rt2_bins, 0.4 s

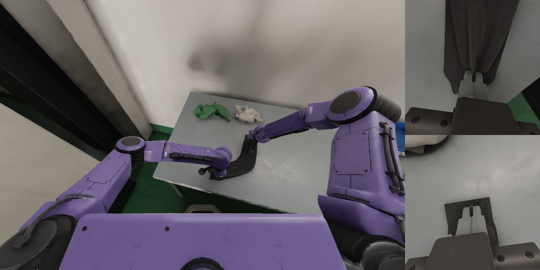R 554 -316 823, 41 -13 -90, -31 -95 0, 4. L 340 -78 820, 0 0 -100, -98 -21 0, 4. Base. Head 0 57. Camera 120 0 1542, 54 0 -84, 0 -100 0

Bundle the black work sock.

0 130 134 127 128 128 128 240 128 129 126 128 128 128 239 128 128 128 128 128
